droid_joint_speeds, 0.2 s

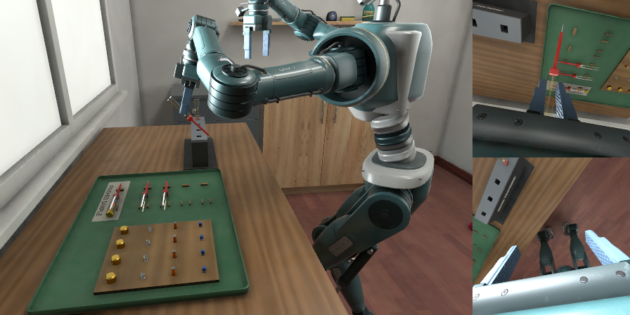R joints 103 10 -68 85 -78 115 -100, 417 -3 331, 0 0 -100, 0 -100 0, 110. L joints 77 69 -58 115 -102 107 78, 432 362 215, 21 17 -96, -61 79 0, 17. Torso joints 377. Base. Camera -187 1048 442, 51 -77 -38, -84 -55 0

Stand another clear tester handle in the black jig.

[0.00, 0.00, 0.00, 0.00, 0.00, 0.00, 0.00, 0.00, 0.01, -0.12, 0.01, 0.21, -0.32, -0.33, -0.71, 1.00, 0.000, 0.000, 0.000, 0.00]
